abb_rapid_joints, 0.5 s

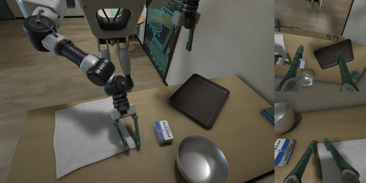R joints 105 12 -98 64 -30 -38 -64, 849 -73 882, 76 10 -64, 13 -99 0, 31. L joints 154 29 -113 105 -78 28 163, 545 221 1110, 0 0 -100, 0 100 0, 124. Torso joints 434. Camera 1045 -147 1429, -64 24 -73, 28 96 7
T_ROB_R: MoveAbsJ [105.3,12.1,-98.2,64.4,-30.4,-38.4,-63.6], vmax, fine, tool0;
T_ROB_R: g_MoveTo 30.5;
T_ROB_L: MoveAbsJ [154.3,28.6,-112.8,104.5,-77.8,28.4,162.8], vmax, fine, tool0;
T_ROB_L: g_MoveTo 124.0;
Set_torso [434.0];

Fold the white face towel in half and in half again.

T_ROB_R: MoveAbsJ [105.2,12.7,-98.2,64.1,-30.4,-37.1,-64.0], vmax, fine, tool0;
T_ROB_R: g_MoveTo 20.5;
T_ROB_L: MoveAbsJ [154.3,28.5,-112.8,104.3,-77.8,28.4,162.7], vmax, fine, tool0;
